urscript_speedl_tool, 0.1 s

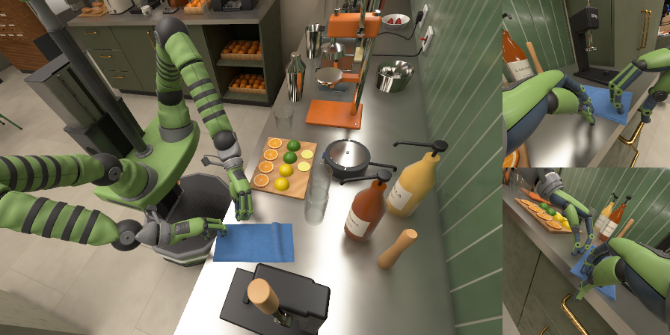R -219 701 309, 32 94 14, 93 -34 15, 40, tips 15 14 147, 23 68 144, 6 69 144. L -136 688 366, -13 84 -53, -63 34 70, 5, tips 15 -32 146, 23 -51 144, 6 -51 144. Camera 707, -11 77 63, 99 14 0

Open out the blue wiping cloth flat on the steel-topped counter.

speedl(in_tool([-0.031, -0.034, -0.015, 0.00, 0.00, 0.00]), a=5) # right
rq_move(171) # right
set_thumb([0.000, 0.000, 0.000]) # right
set_index([0.000, 0.000, 0.000]) # right
set_middle([0.000, 0.000, 0.000]) # right
speedl(in_tool([0.000, 0.000, 0.000, 0.00, 0.00, 0.00]), a=5) # left
rq_move(240) # left
set_thumb([0.000, 0.000, 0.000]) # left
set_index([0.000, 0.000, 0.000]) # left
set_middle([0.000, 0.000, 0.000]) # left
